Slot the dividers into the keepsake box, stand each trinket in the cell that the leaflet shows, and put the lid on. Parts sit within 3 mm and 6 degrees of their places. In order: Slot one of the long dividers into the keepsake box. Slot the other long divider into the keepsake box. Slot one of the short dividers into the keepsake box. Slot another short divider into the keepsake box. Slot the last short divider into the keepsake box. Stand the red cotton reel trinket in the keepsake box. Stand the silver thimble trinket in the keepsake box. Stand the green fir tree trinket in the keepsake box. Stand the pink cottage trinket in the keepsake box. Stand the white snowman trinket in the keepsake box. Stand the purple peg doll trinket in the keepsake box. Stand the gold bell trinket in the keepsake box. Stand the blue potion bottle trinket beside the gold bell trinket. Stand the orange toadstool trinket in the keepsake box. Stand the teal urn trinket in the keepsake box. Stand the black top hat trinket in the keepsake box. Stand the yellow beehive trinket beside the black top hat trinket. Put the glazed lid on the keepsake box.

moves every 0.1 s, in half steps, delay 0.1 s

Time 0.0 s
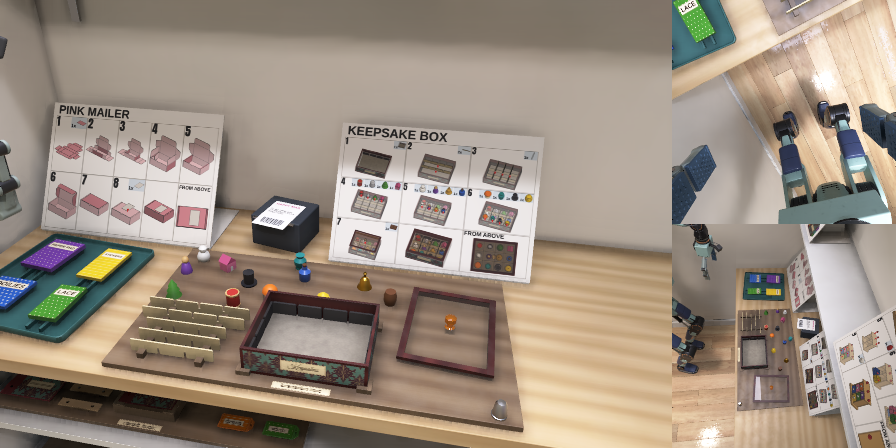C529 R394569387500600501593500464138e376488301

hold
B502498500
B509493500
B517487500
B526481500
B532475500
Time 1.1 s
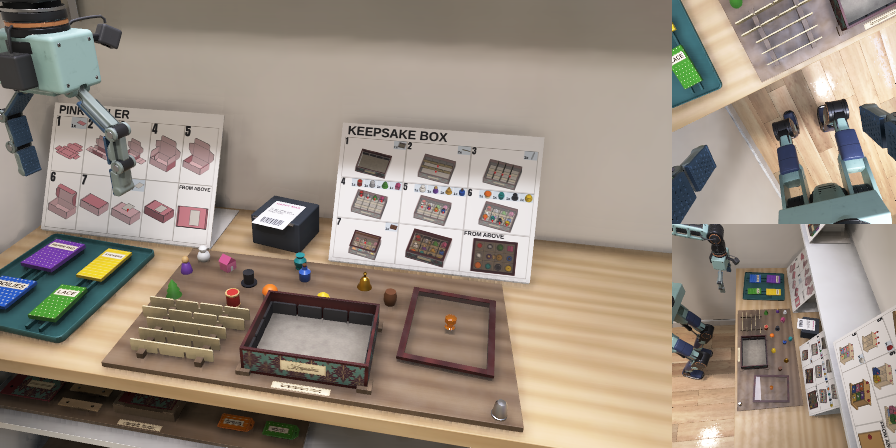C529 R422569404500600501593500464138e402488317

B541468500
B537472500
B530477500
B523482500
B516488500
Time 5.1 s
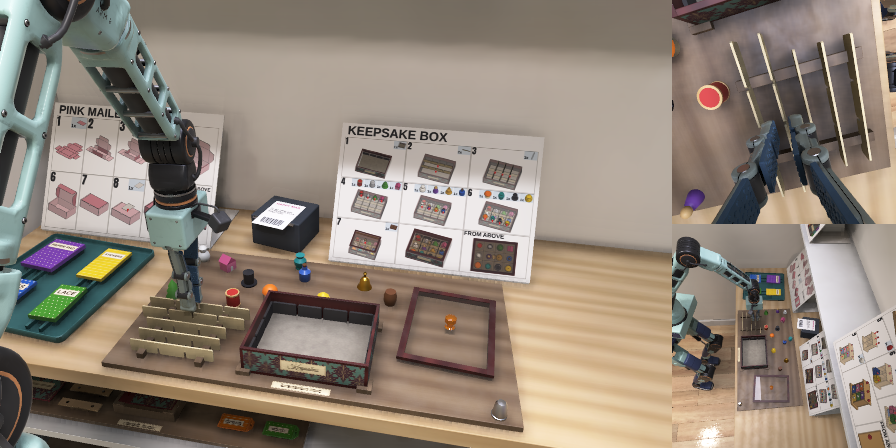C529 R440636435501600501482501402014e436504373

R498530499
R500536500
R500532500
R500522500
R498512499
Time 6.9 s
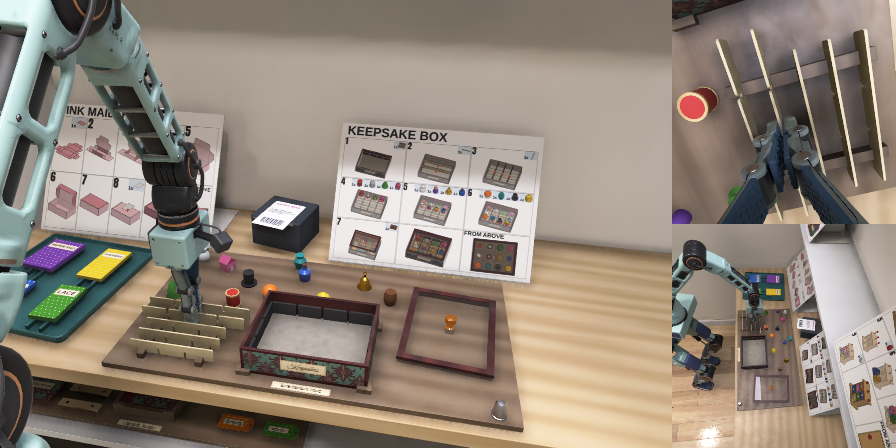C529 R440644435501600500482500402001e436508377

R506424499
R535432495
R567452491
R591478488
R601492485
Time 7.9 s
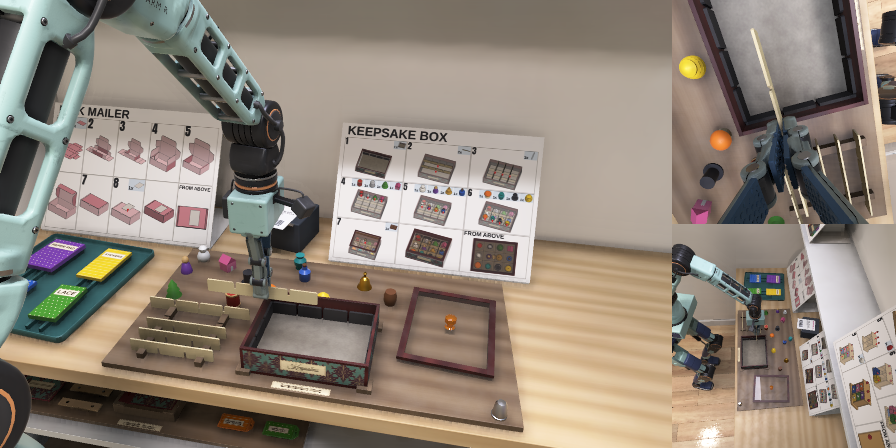C529 R475627429500600500482500402001e449503366

R592504486
R565514491
R535526495e526516506
R511520499
hold
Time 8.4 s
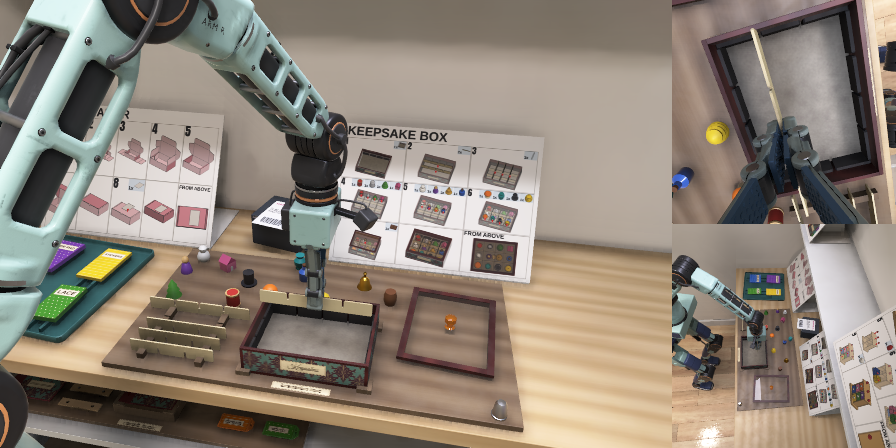C529 R495631426500600500482500402001e459507366

hold
hold
R500504503
R500510503
R500520500
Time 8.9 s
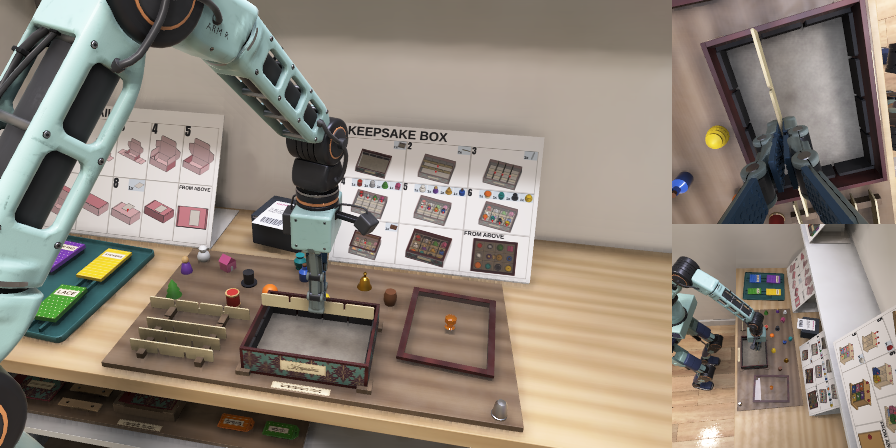C529 R495632427501600500482500402001e459508367

R500532500
R500540500
R500542500
R500538500
R500532500
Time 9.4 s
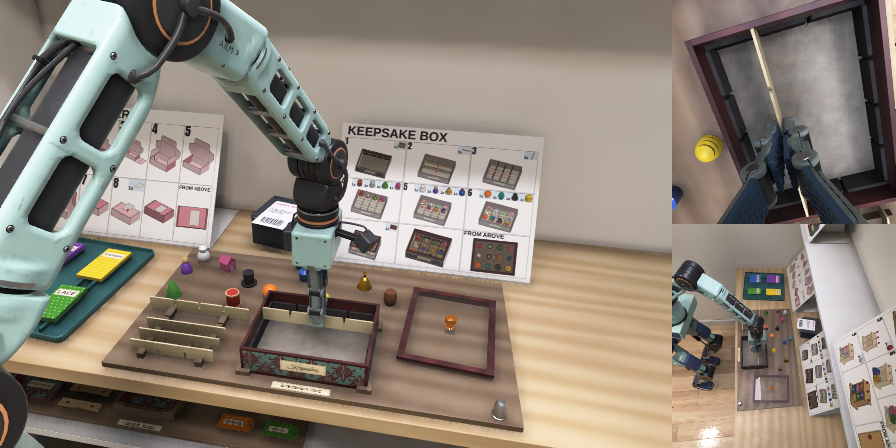C529 R495640427500600500482500402001e462511370

R500520500
hold
hold
hold
R500502500500500500514
R500502500500500500508
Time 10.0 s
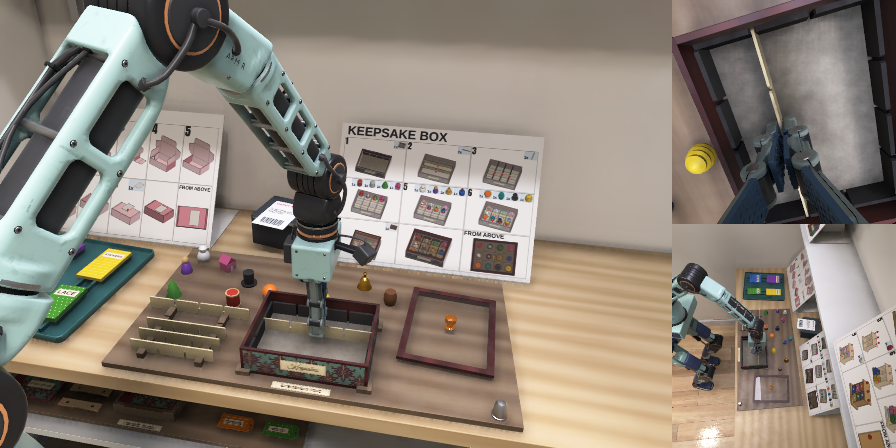C529 R495645427501600500482500402001e463513372

hold
hold
hold
hold
R500484500
R499464502
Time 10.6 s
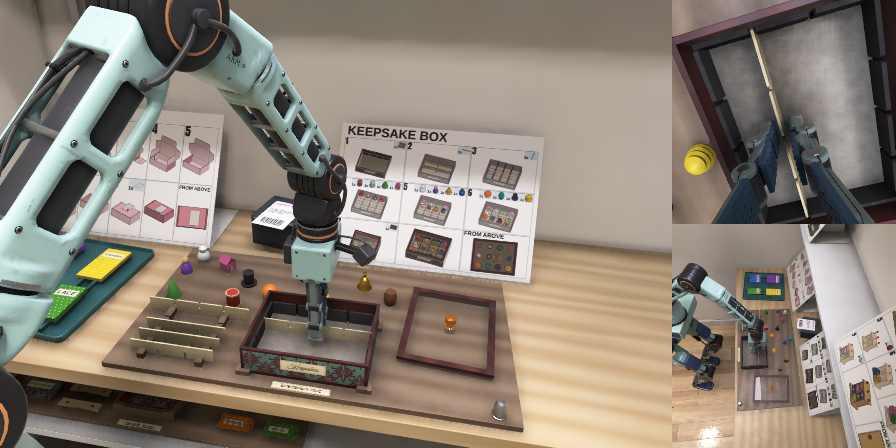C529 R495645427501600500482500402014e463513372

R493442502
R481430505
R451444511
R421468520
R404490527
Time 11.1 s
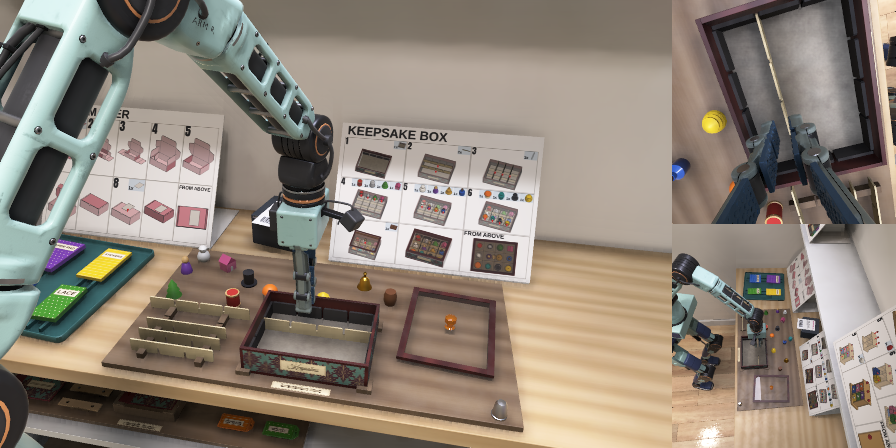C529 R487630428501600501482501402014e456506367

R400498529
R399502527e465496510
R399502527
R402500527
R403502526
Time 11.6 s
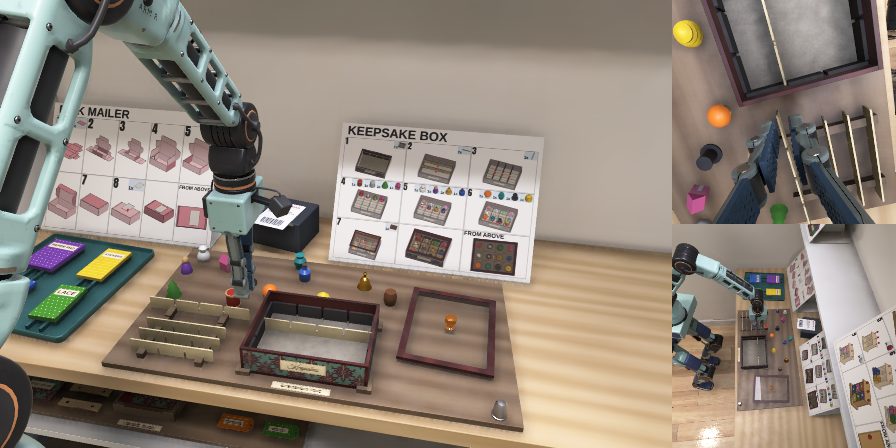C529 R461630436501600500482500402014e445504369

R411510525
R422518521
R452530514
R479536506
R499524502
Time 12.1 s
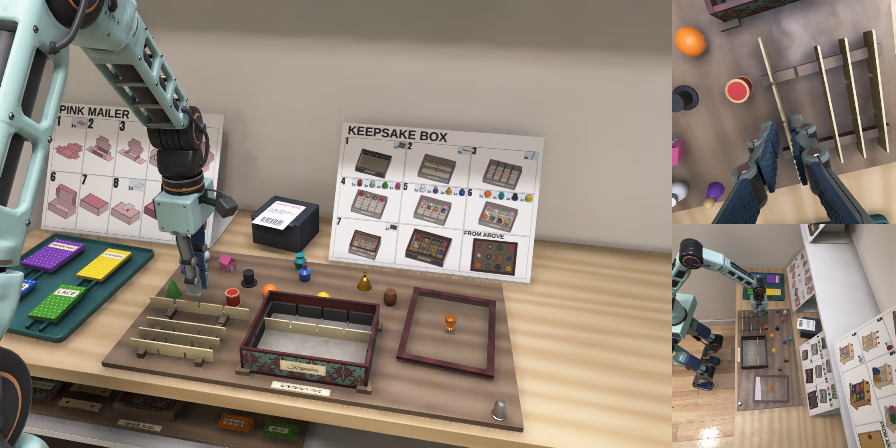C529 R441635441501600500482500402014e436506375

R501508498
hold
hold
R500508500
R499518502
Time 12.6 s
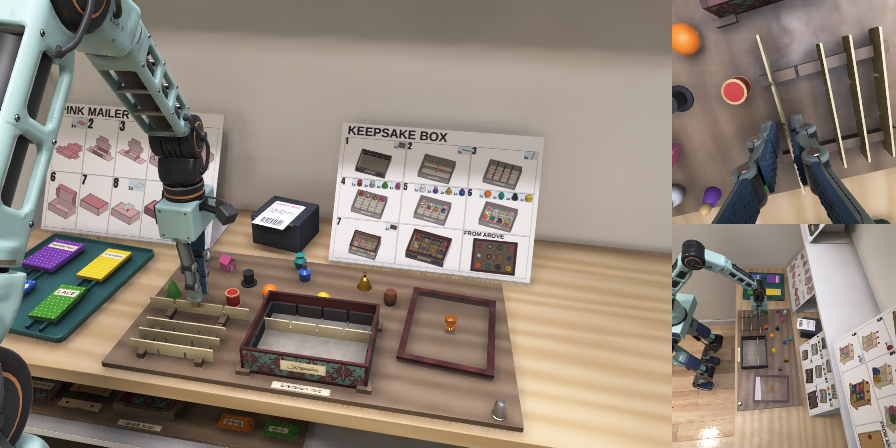C529 R441637441501600500482500402014e437507377

R499530502
R499534502
R498530499
R497522500
R498512499
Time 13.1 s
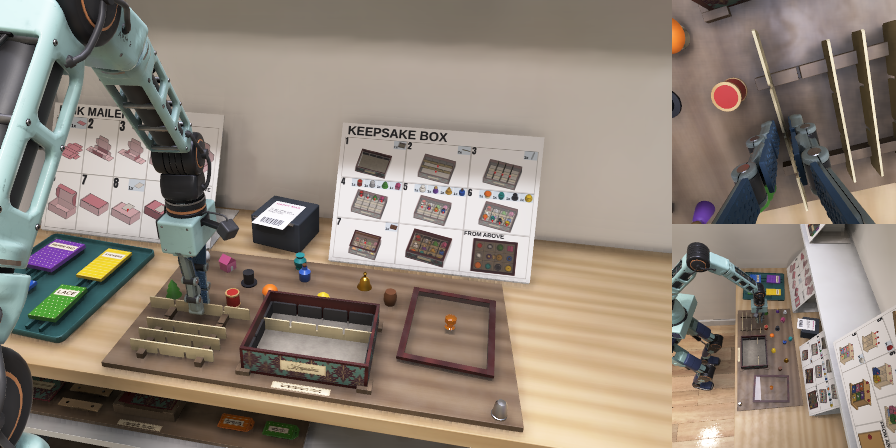C529 R441644442501600500482500402014e437511380

hold
hold
R500500500500500500486
hold
hold
hold
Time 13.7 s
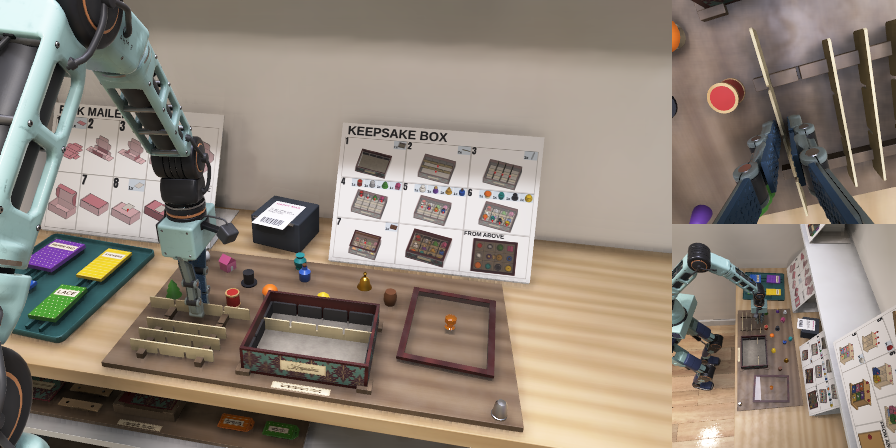C529 R441645441501600500482500402007e437511381

hold
hold
hold
hold
R500484500
R500464500
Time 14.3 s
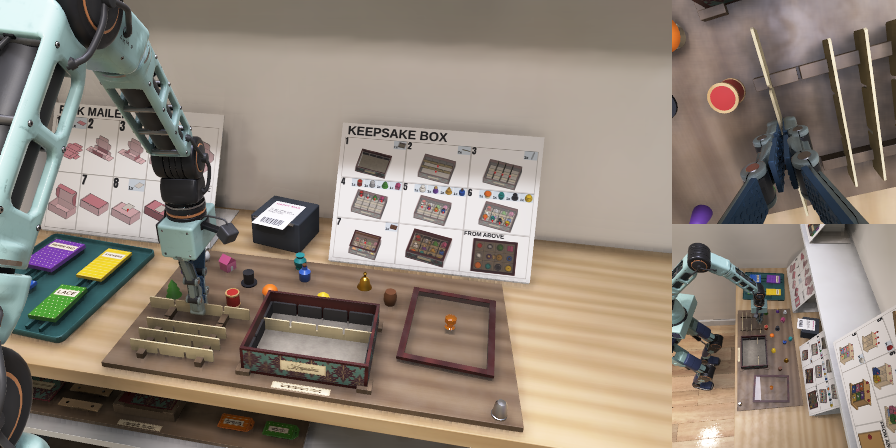C529 R441645441501600500482500402001e437511381

R500436500
R505420497
R534430481
R566454464e529474456
R590480455
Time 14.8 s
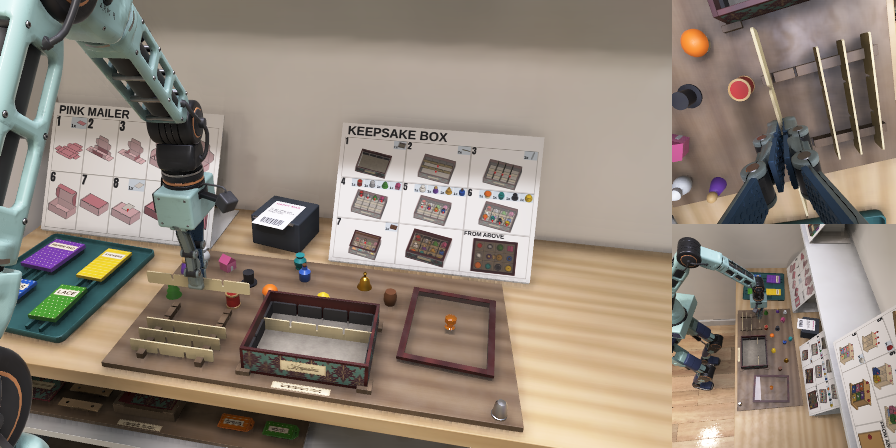C529 R444629440501600501482501402001e436504372

R595494455
R595502452
R598502452
R598502449
R594502450
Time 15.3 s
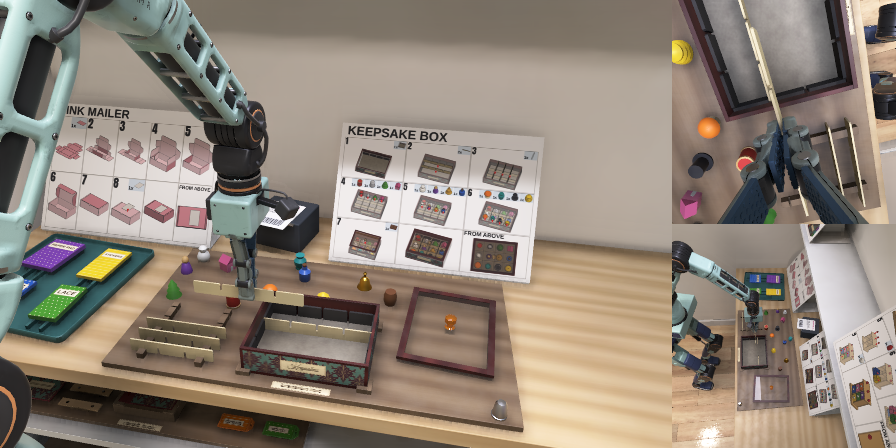C529 R469627427500600500482500402001e446501364

R591502454
R586504457
R561514470
R531524484
R512520495
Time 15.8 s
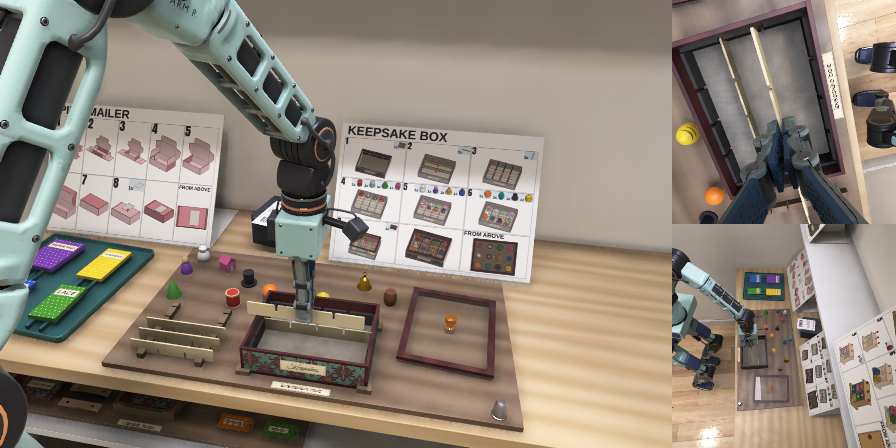C529 R491629416500600500482500402001e455501360

hold
hold
hold
hold
R499504502
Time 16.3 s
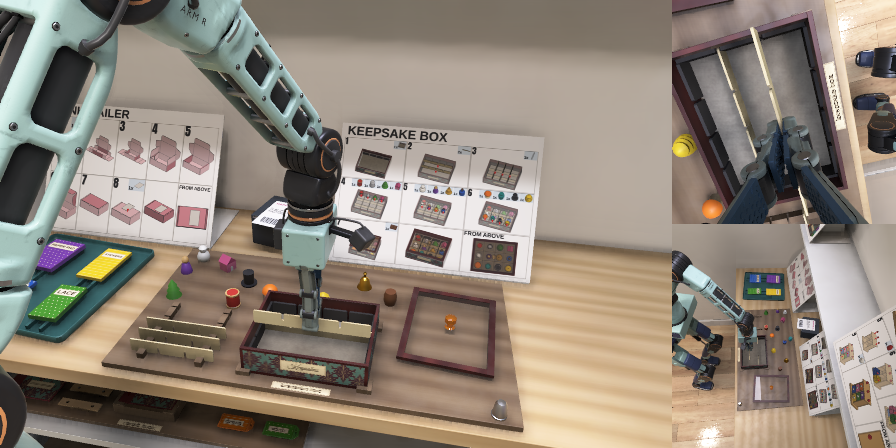C529 R493631415501600500482500402001e456502361

R497510503
R497522503
R499532502
R500540500
R500544500
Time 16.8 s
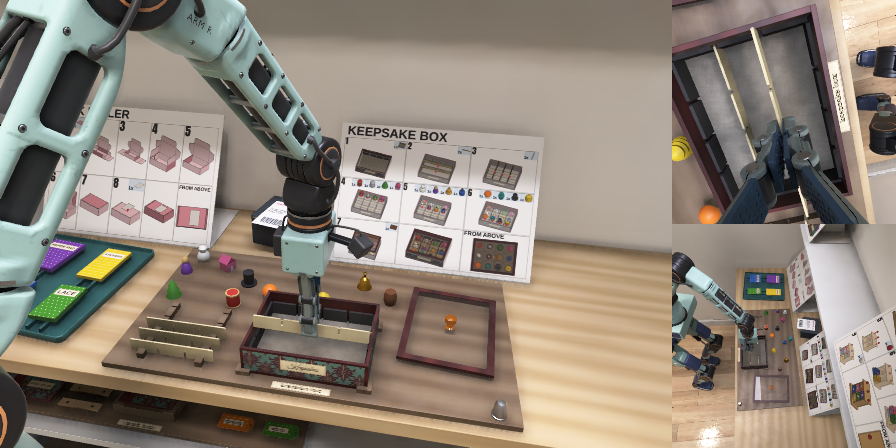C529 R492635415500600500482500402002e457504363

R500540500e518518513
R500532500e517514511
R500520500
hold
hold
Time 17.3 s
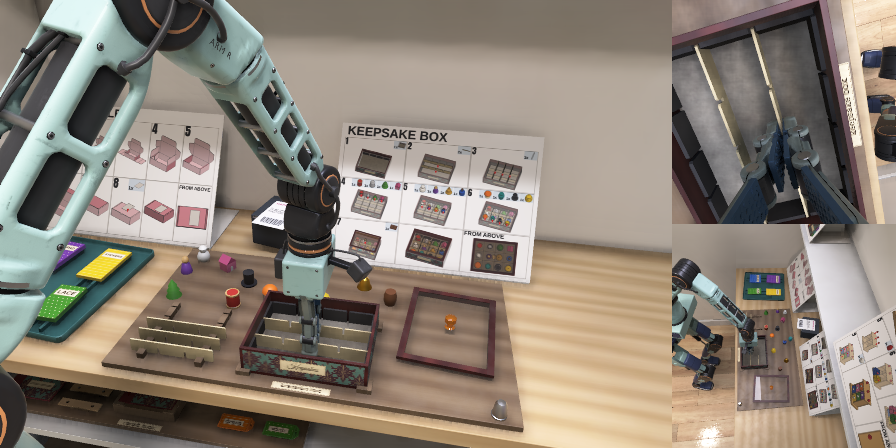C529 R493644415501600500482500402001e461508367

hold
R500502500500500503514
R500502500500500503508
hold
hold
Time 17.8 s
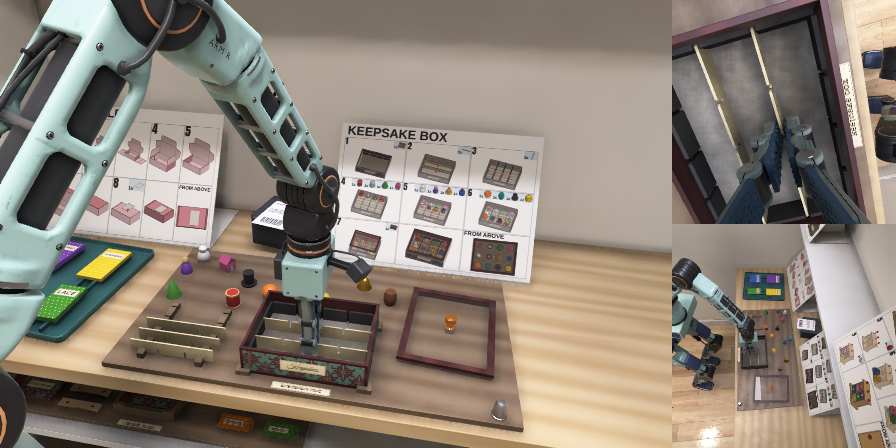C529 R492645415501600500482500402013e461508367

hold
hold
R500484500
R499466502
R493442502
